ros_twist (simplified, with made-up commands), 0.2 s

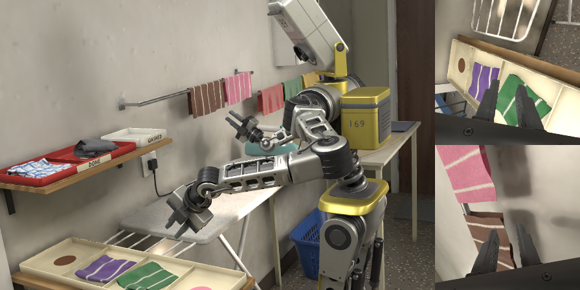R 618 -308 1120, 81 1 59, 59 1 -81, 26. L 278 555 1003, 69 -9 -71, -72 -5 -69, 25. Base. Camera -519 1482 1513, 55 -80 -24, -84 -54 -10

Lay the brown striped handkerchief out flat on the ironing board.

right_twist: {linear: {x: 0.000, y: 0.000, z: 0.000}, angular: {x: 0.00, y: 0.00, z: 0.00}}
right_gripper: {position: 0.026}
left_twist: {linear: {x: 0.123, y: -0.135, z: 0.053}, angular: {x: 0.04, y: -0.23, z: -0.13}}
left_gripper: {position: 0.025}
cmd_vel: {linear: {x: 0.000, y: 0.000}, angular: {z: 0.00}}
